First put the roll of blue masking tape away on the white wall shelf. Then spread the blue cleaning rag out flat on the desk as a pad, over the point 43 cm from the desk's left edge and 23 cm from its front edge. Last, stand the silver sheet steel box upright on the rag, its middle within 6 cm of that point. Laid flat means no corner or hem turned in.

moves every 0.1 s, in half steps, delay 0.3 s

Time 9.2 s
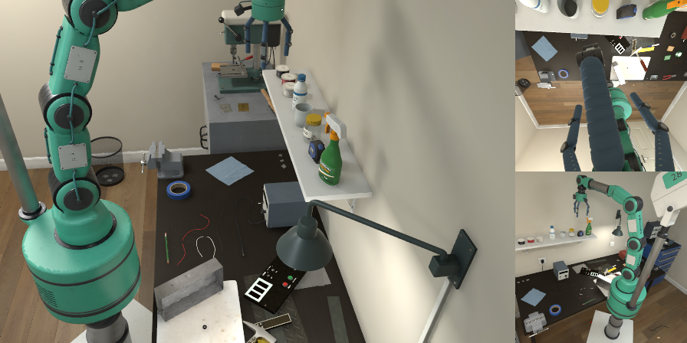C538 R511657600500600500580500440128e399598541

hold
R493512506
R482532517500500500494
R471554529
R461572538501500498492
R455584540
R455586542501498498496
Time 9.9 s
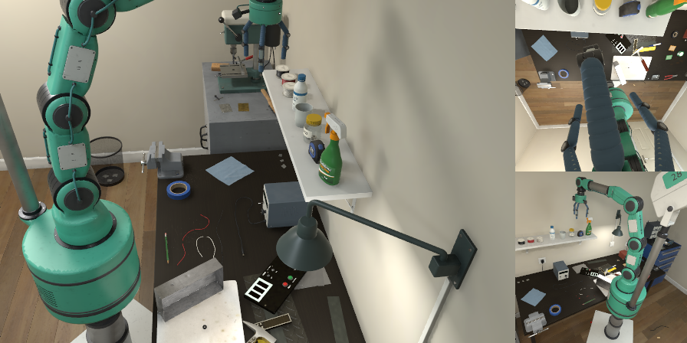C538 R509661602500600500580500440122e398598541

R456588545501498498500
R454588544501498498497
R452586543
R454588544503500499496
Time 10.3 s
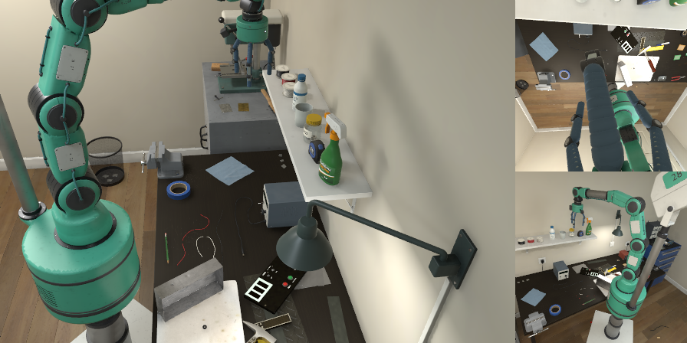C538 R500680611502600500580498440114e392598541

R456588545503500497500
R454586544503500499496
R452586543503498499500
R453592546501498498497
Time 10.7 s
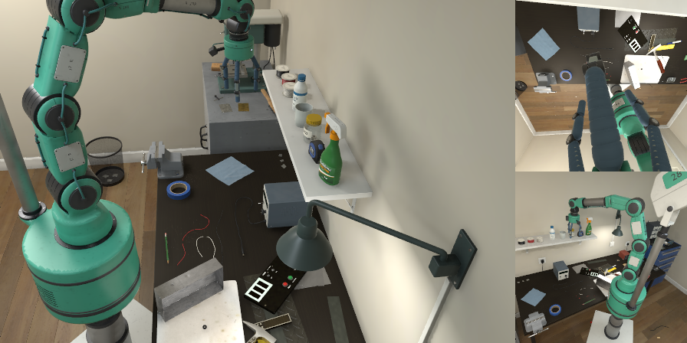C538 R489700621503600500580497441107e390599543

R454588544
R454588544503500499496
R456588545
R454586544503498499496
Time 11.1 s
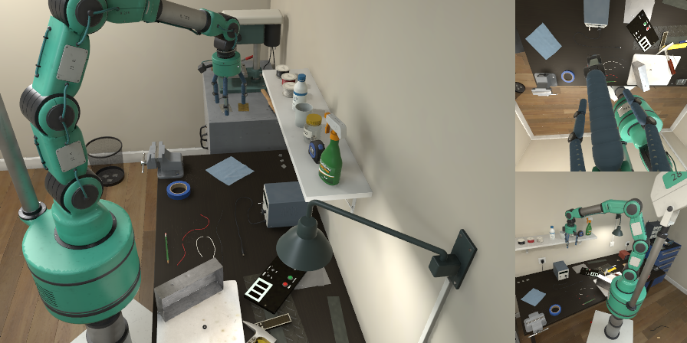C538 R479720631505600499581496441099e390601547

R454588544
R454590544503500499497
R454588544503500497500
R454588544503498497496
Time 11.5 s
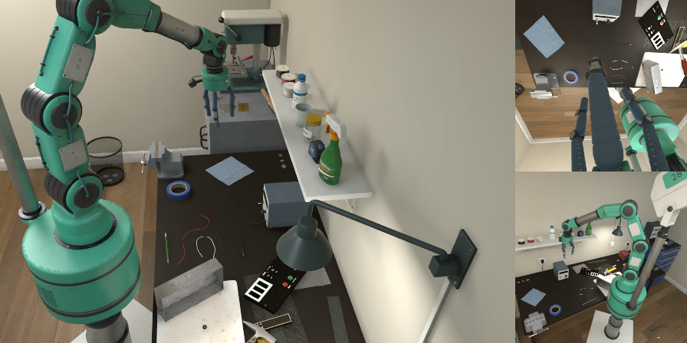C538 R469739641506600500581495442091e392604554

R454588544
R456588545503500499496
R455590546501500498500
R455588546503498499496
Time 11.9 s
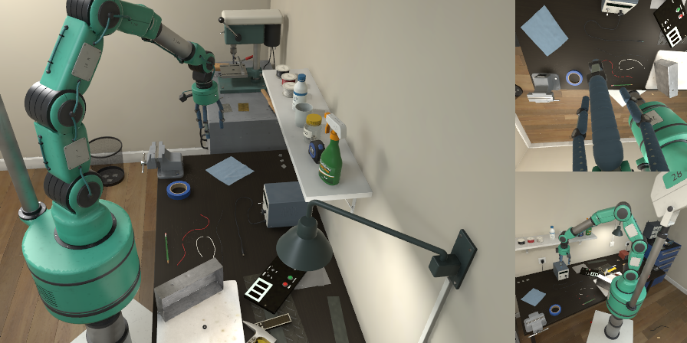C538 R459759650508600500581494442084e394609564

R453590546503498499500
R456588545503500499497
R456588545503500499500
R456588545503498499496
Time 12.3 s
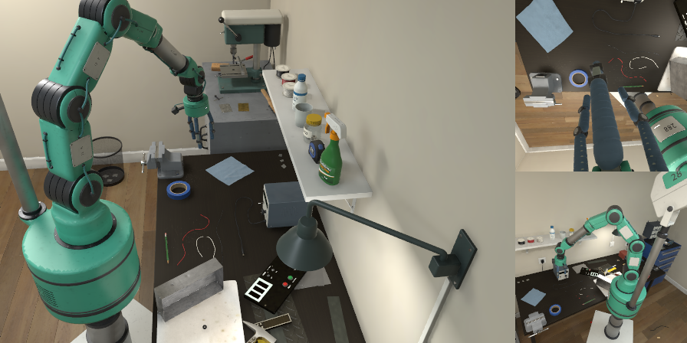C538 R449779660509600500582493443076e397616577

R453588546503498499500
R453590546503500499496
R455590546503500497500
R456590545503498497496
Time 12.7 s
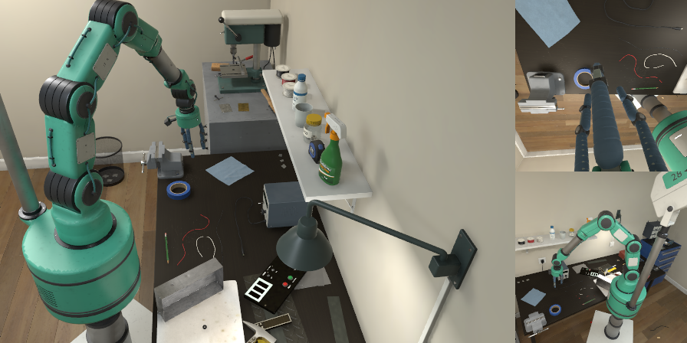C538 R438798670510600500582492443069e397626592

R455588546
R455588546503500499497
R457586543
R458582543503498499500
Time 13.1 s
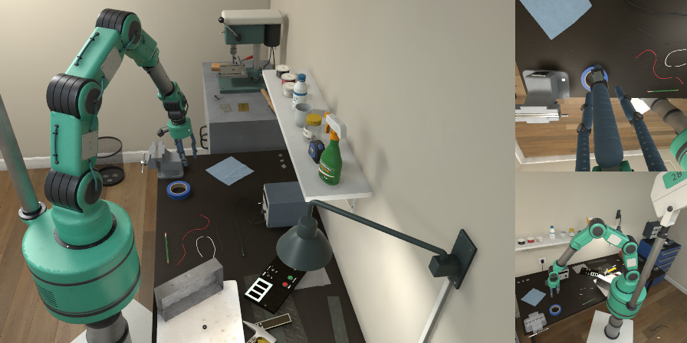C538 R428818680512599501582491444060e396639607

R468566535
R477548525
R487526516
R495510507
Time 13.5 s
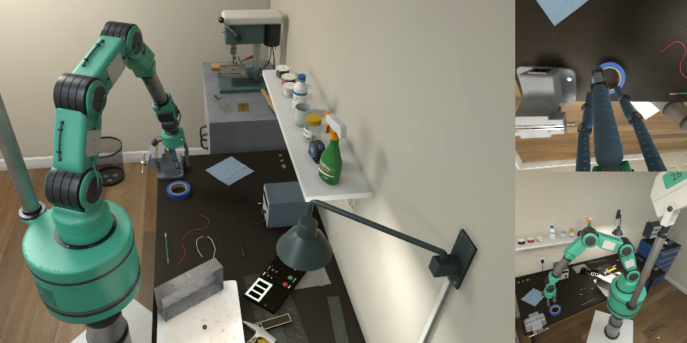C538 R419837689513599501582490444057e392654621

R499500502
hold
hold
R500510500
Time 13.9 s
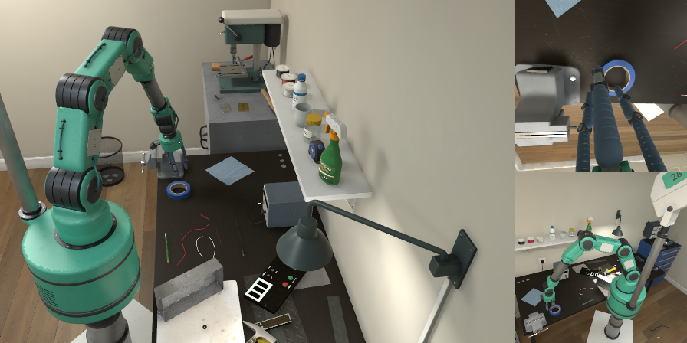C538 R416842691513599501582490444057e391660625

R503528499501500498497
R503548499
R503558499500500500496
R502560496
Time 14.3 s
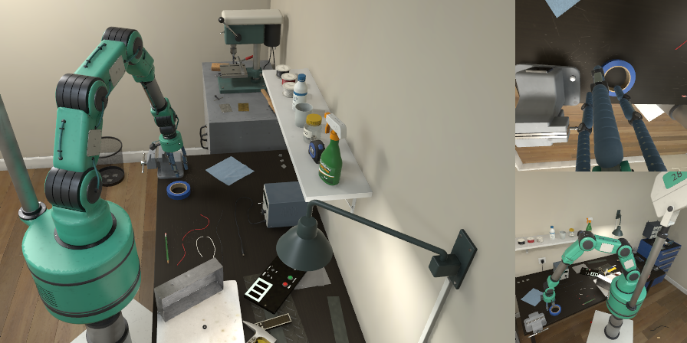C538 R416843691513599502582490444057e391660626

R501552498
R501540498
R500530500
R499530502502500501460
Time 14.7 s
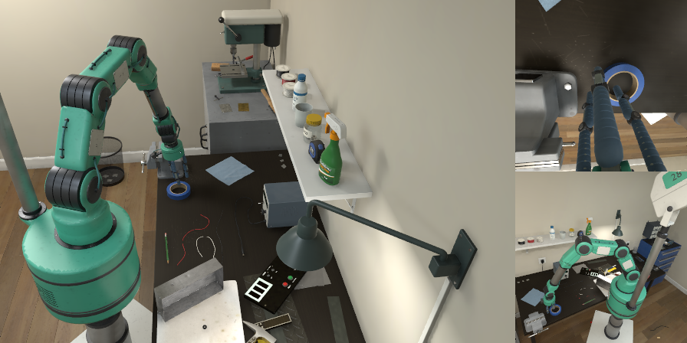C538 R417856691513599501582490444053e392669630

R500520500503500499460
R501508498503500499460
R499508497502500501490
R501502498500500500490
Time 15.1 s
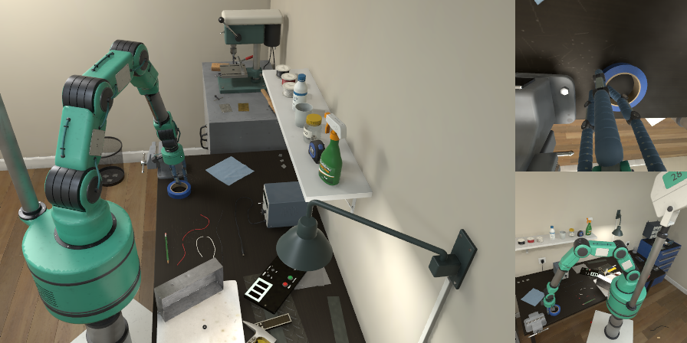C538 R417861691513599501582490444037e393674633

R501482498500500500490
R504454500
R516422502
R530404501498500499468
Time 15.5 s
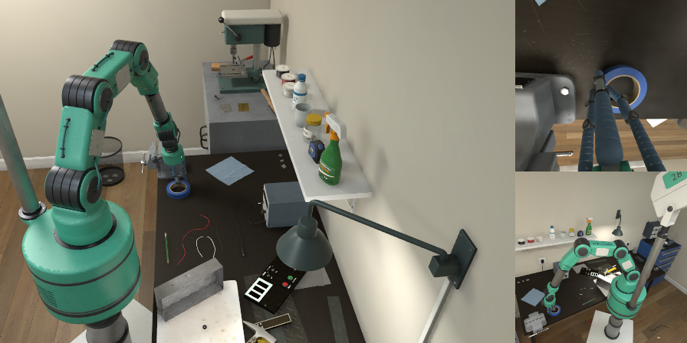C538 R417860691513599502582491444036e393674632

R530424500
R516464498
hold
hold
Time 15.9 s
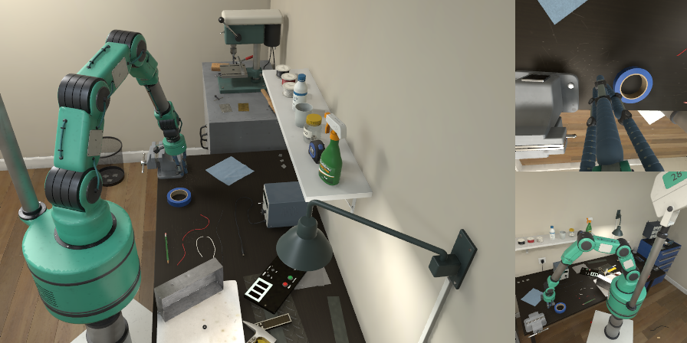C538 R421844691513599503582491444009e394663626

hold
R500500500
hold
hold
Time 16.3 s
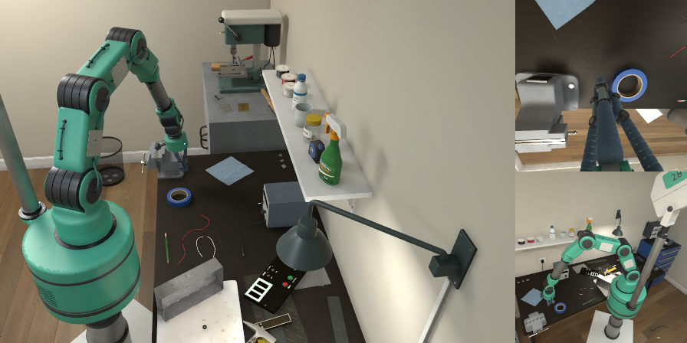C538 R422842691513599502582490444009e394660625

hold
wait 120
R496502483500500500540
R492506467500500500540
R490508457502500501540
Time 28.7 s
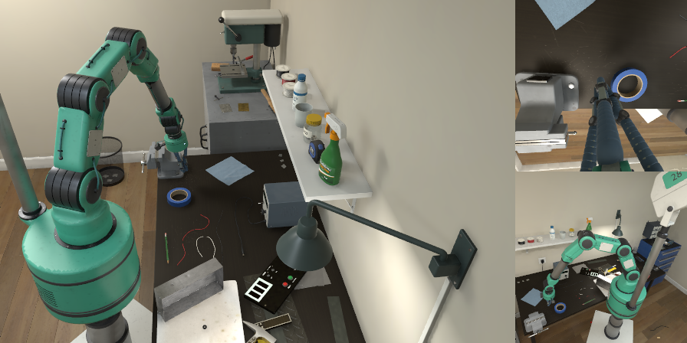C538 R422842691513599502582490444009e394660625

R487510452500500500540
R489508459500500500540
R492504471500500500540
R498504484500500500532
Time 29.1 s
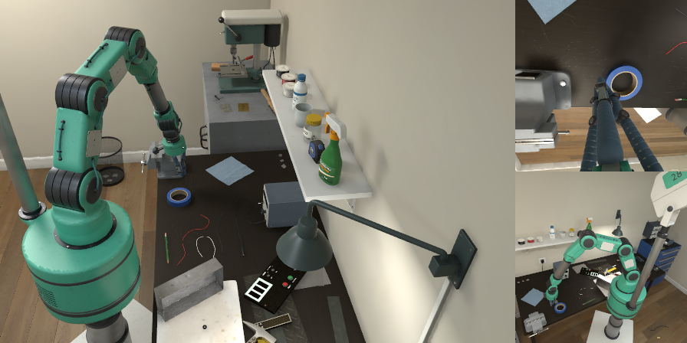C538 R420844683513599502582491444009e394659623

hold
hold
hold
hold
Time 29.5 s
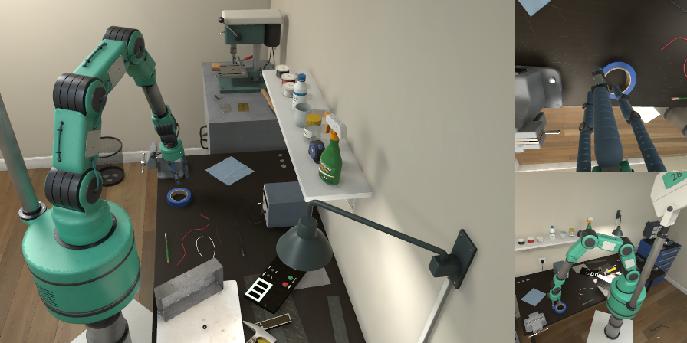C538 R419845678513599503582491444051e394658621

hold
hold
R500524500
R500548500
R500564500500500500497
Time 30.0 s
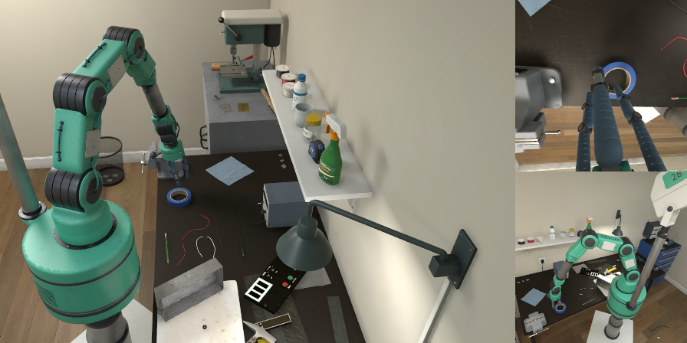C538 R419845678513599502582490444056e394658621

R498562499500500500500
R499552497
R500536500
R500518500
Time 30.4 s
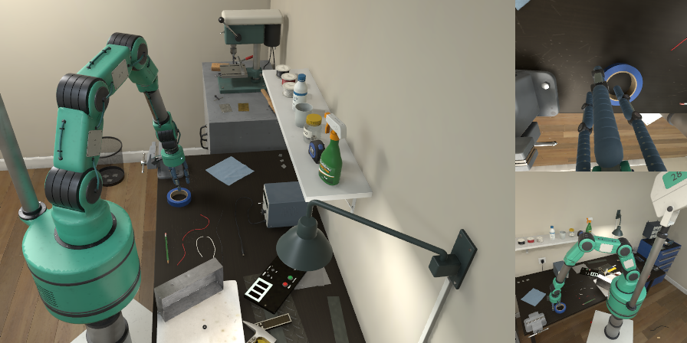C538 R419855678513599502582490444056e395665624

hold
hold
R499498497500500500460
R500500500500500500460
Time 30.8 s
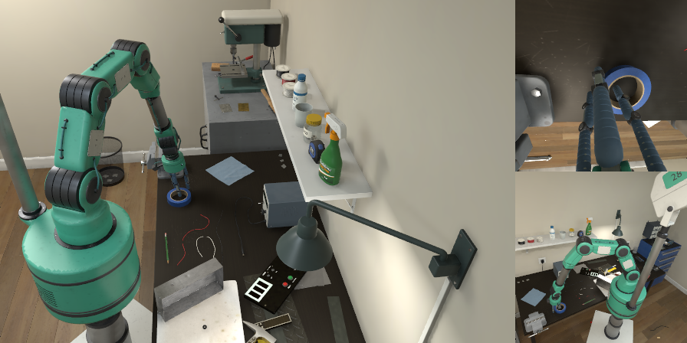C538 R419862678513599502582490444053e395672628

R500500500500500500460
hold
R500496500
R500476500
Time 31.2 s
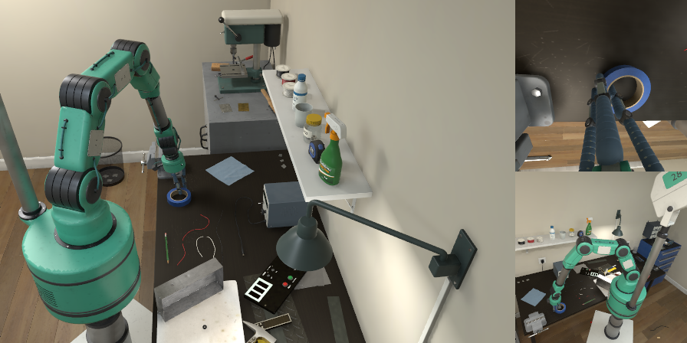C538 R419862678513599502582490444024e395672628

R504450500
R516424502
R528408505
R540402508
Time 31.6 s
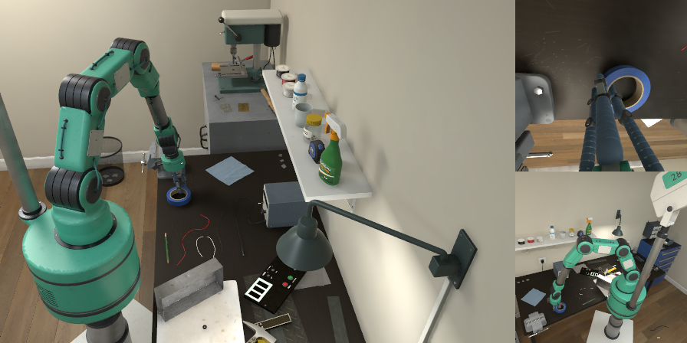C538 R419859678513599502582490444023e395670627

R547402506
R550404510
R550404510
R548408509
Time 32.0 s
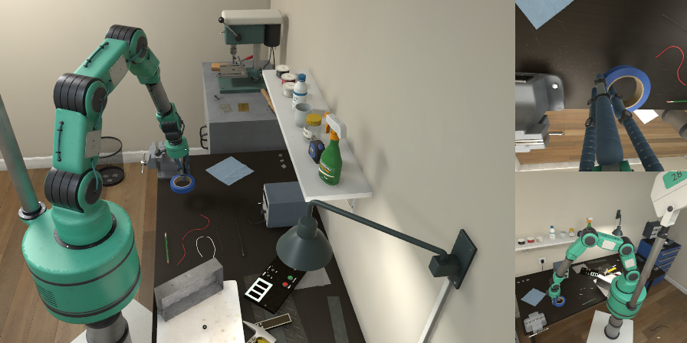C538 R426839679513599503582491444023e396656619

R544416507
R534434506
R524456504
R512478503
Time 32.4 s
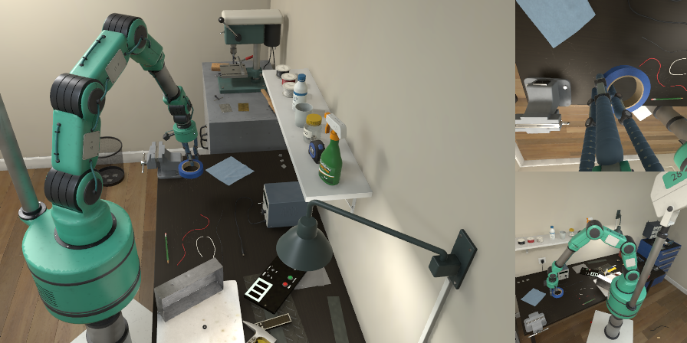C538 R436819681513599502582491444023e399643610

hold
hold
R500500500
R503496499
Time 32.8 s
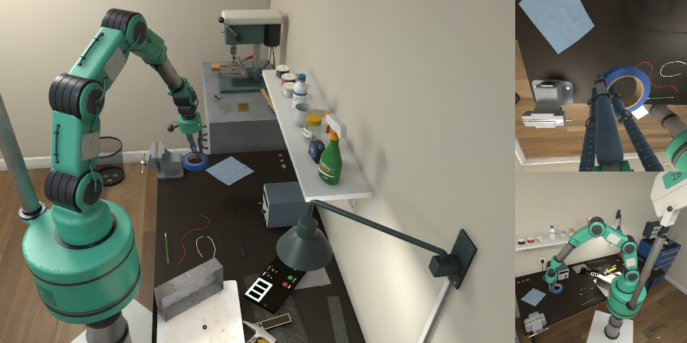C538 R441811682513599502582490444023e400638606

R513478501
R523454503
R534430506
R544414507
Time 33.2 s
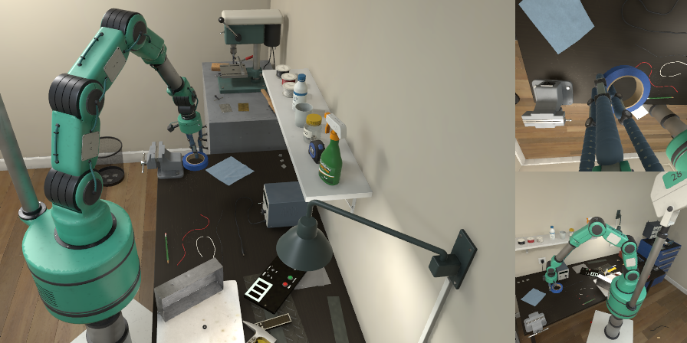C538 R441810682513599502582490444023e400638606

R550406510
R551404508
R553402509
R551404508
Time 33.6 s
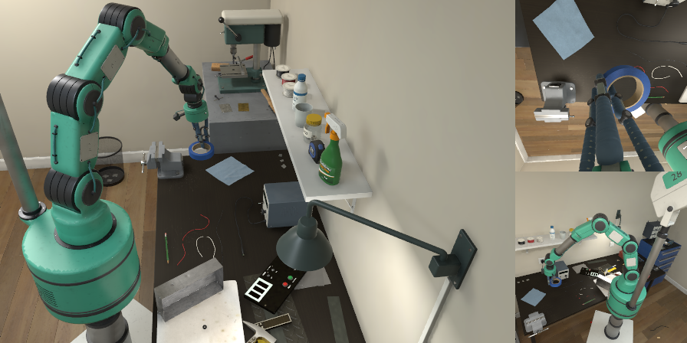C538 R449794683513599502582491444023e401632600

R551404508
R550404510
R551404508
R553404509
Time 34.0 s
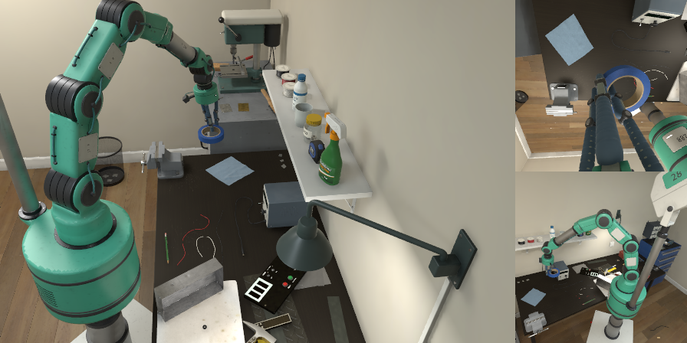C538 R461773685513599502582491444023e402625593

R553404509
R555406509
R561412510
R567418510
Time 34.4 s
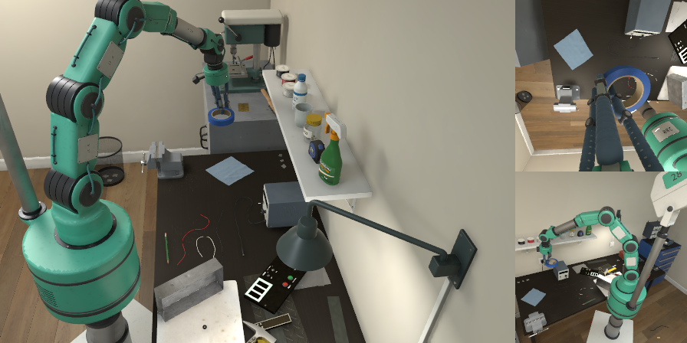C538 R472752687513599502582491444023e404621588

R577424512
R583428513
R588440512
R592448514
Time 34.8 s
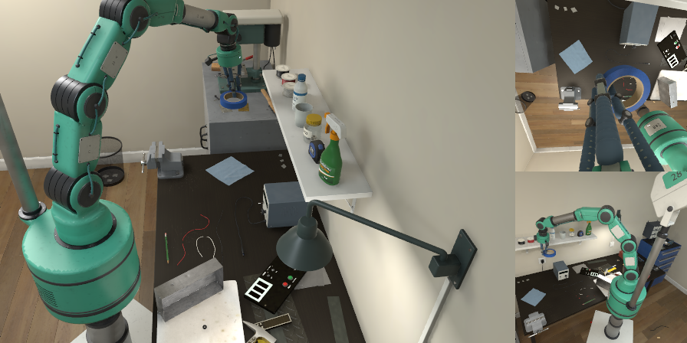C538 R486733689513599502582491444023e408619587

R598458514
R602468516
R604478515
R606484515
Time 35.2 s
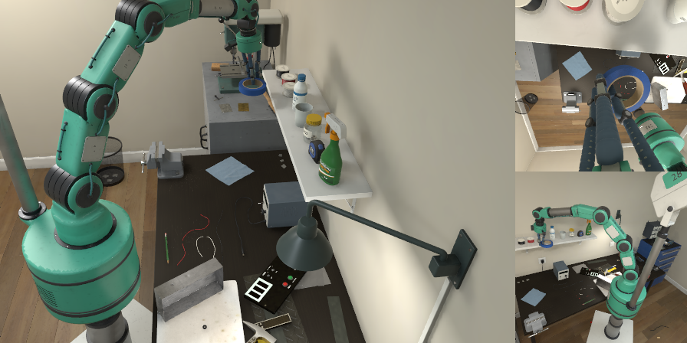C538 R506720692512599502582491444023e417624591

R609492514
R606498515
R596504514
R588502512
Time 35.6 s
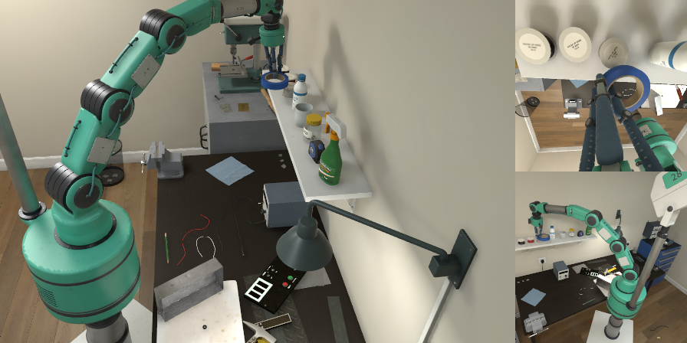C538 R529715695512599502582491444023e432636598

R572500510
R553502509e551594529
R528502505e531564519
R510502502e512524507
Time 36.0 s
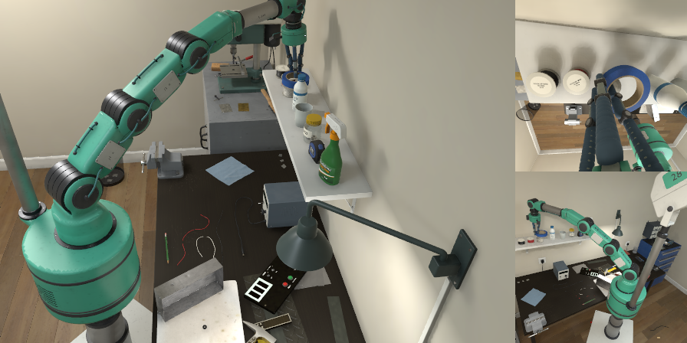C538 R549715698512599502582491444023e448656607

R500496500e502500501
Re500498500
R500500500
hold
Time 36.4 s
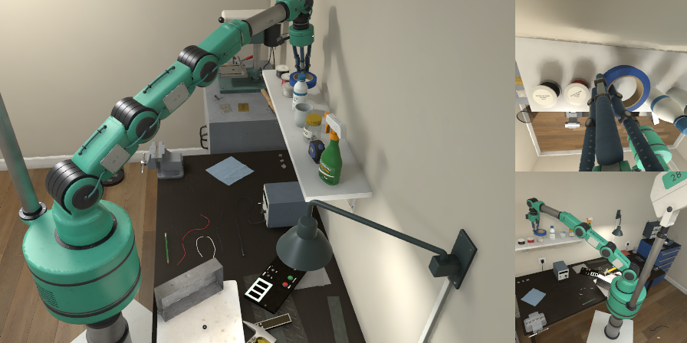C538 R555716699513599502582490444023e455670611

hold
R509500489
R524504473
R536510461
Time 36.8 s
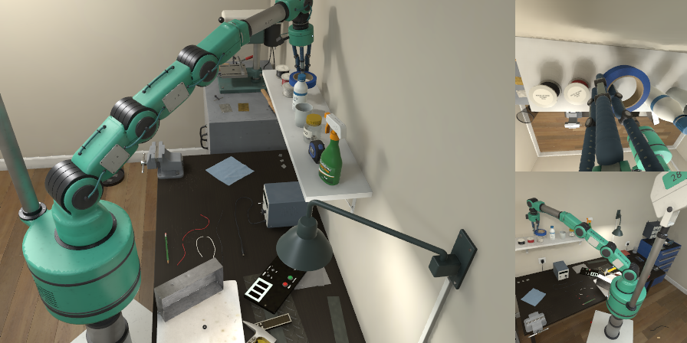C538 R555716699513599502582490444023e455670611

R540518456
R526532468
R511546485
R502548496
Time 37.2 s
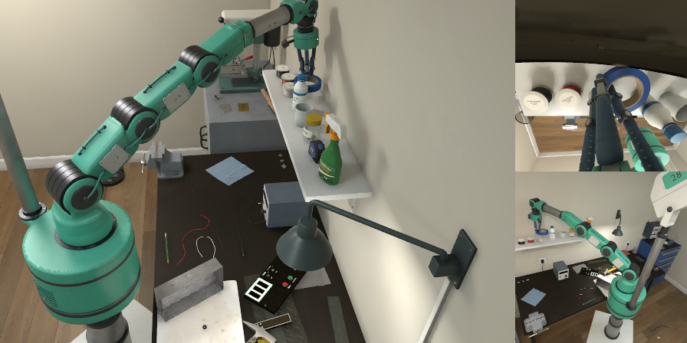C538 R560718693513599502582490444023e457669608

R500544500
R501532498
R498526499500500500511
R500516500
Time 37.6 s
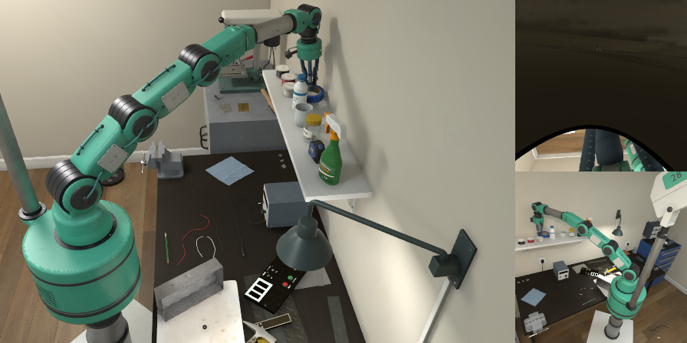C538 R563728690513599502582490444023e458666605

Re499506497
hold
R500502500
hold
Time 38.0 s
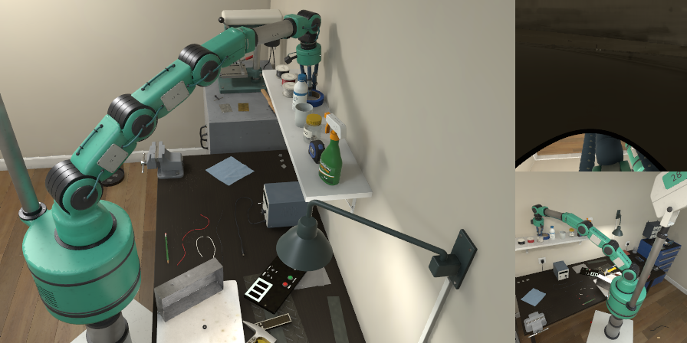C538 R563732690513599501582490444023e457666604

hold
hold
R500476500
R498448499
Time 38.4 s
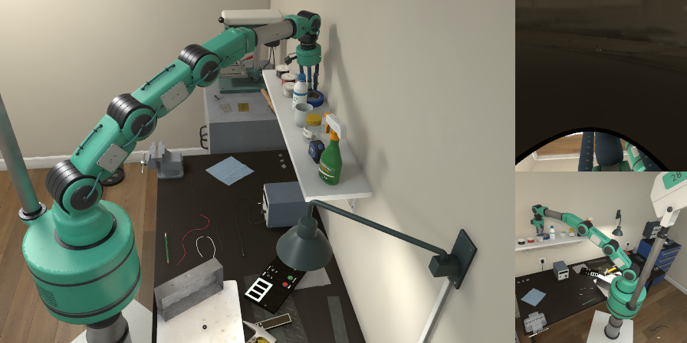C538 R563732690513599502582490444034e457666604

R486426498
R471422497
R446444495
R423474492e434396471
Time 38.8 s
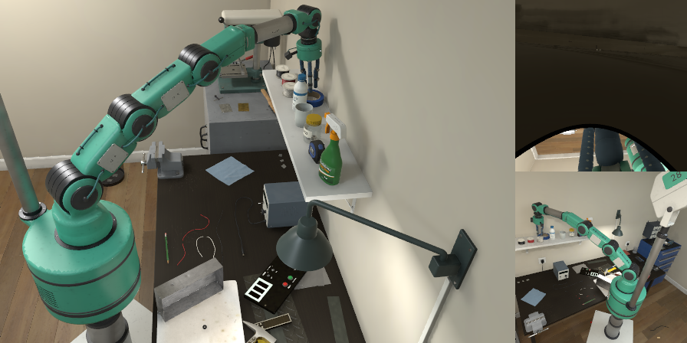C538 R562725689513599502582490444034e457666604

R411492491
R405494489
R399498487
R396494490
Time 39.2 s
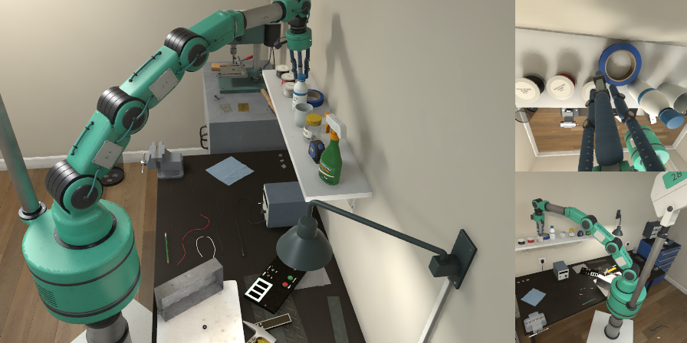C538 R549715688513599502582490444034e448651601

R393496491
R393498491
R395500493
R396504496498496504500
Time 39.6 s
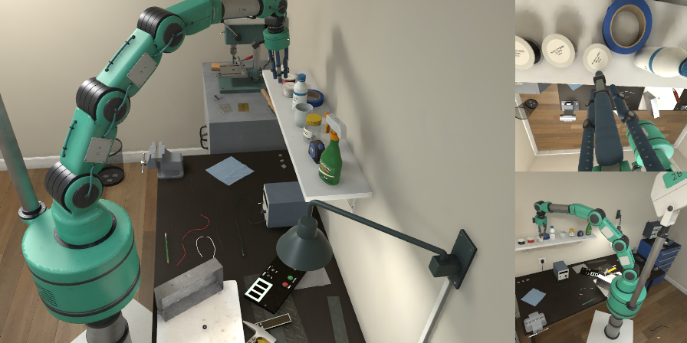C538 R527715686514599502582490444034e432632593

R398514501498492506500
R401528509498492506500
R411548516500490504510
R428566522500490504500
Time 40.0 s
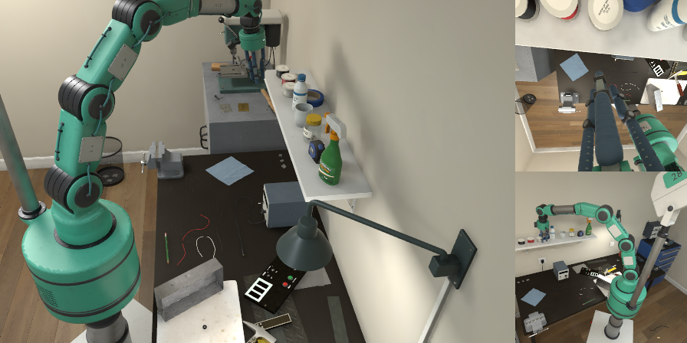C538 R504716685513599502583490446034e417621586

R451582525498490506519
R470594531498492506500
R483600532500492504528
R489598532501492503500
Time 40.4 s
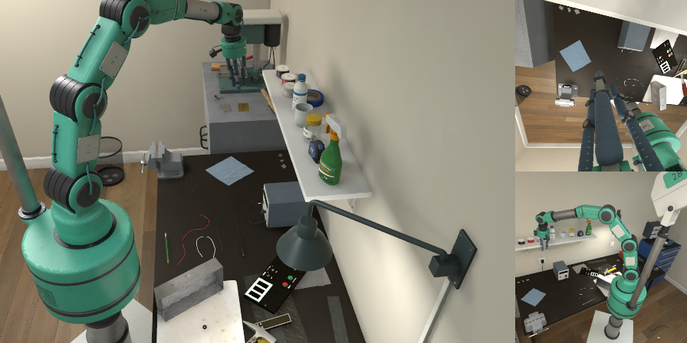C538 R486728689511599502587492452034e409619585

R491598533501492503508
R493600534501492503500
R492602529499492502509
R492598531501492503500
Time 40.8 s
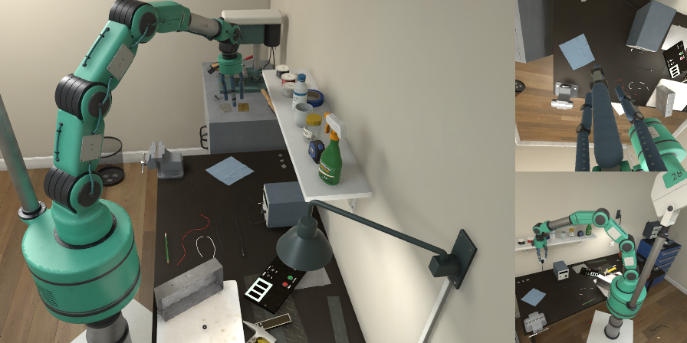C538 R482750696508600501590493457066e412626594

R491600533501492503509
R493600532501492503500
R493600534502492501508
R491600533502492501500
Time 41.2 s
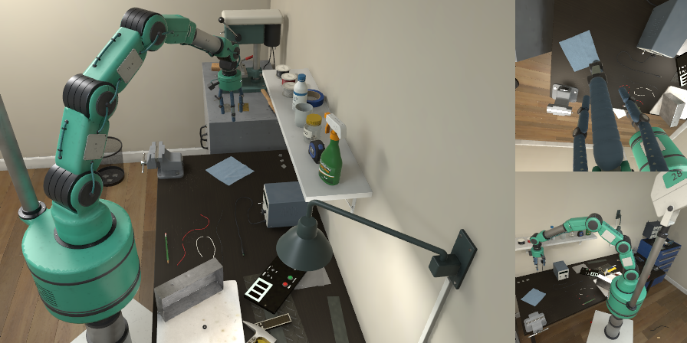C538 R480772703506600501593495463083e416637605

R492600531502492501509
R494600530501492503500
R494598530501492503509
R492600529502492501500
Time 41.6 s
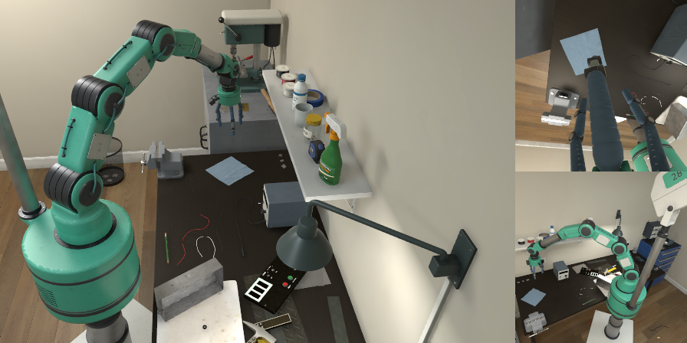C538 R478794710504600501595497469100e420650615

R493602527502492501500
R496602524502492501500
R498598521501494503500
R497594518501494503500
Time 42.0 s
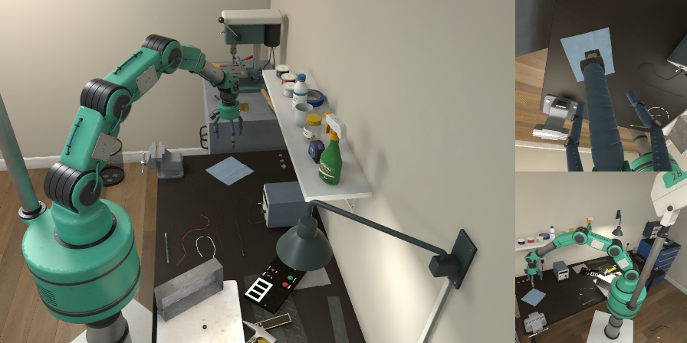C538 R476817716502600500597498474114e423666625

R499580517502494501500
R500560511503496499500
R500534506503496499500
R501512503
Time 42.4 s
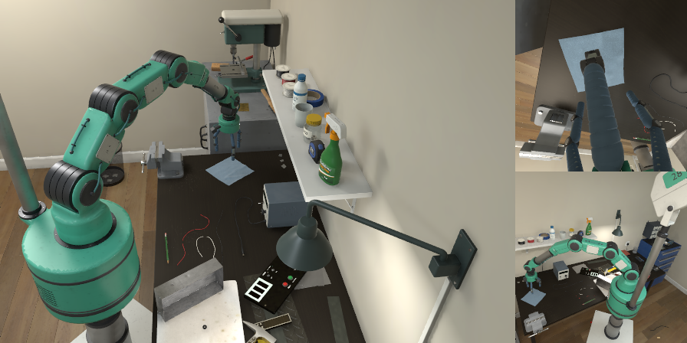C538 R476838721500600499598500480114e427684633

Re508488512
hold
hold
hold
